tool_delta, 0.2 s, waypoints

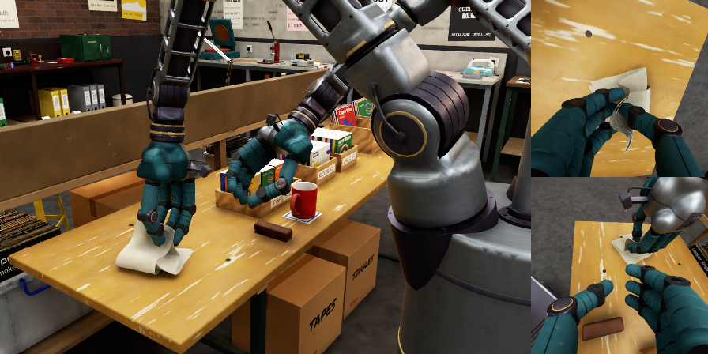R -42 439 1122, -59 68 -45, -71 -17 68, 25, tips 0 -28 232, 37 25 235, 0 25 234, -37 25 235. L -252 512 1032, -8 98 -16, -39 -17 -90, 0, tips 0 14 232, 37 -2 231, 0 -14 236, -37 0 232. Camera 580, 0 33 94, 100 -1 0

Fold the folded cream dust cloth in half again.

R500500500500501501500t500500500i500501500m500501500r500500500 L502518480t500487494i500500500m500512496r500501500
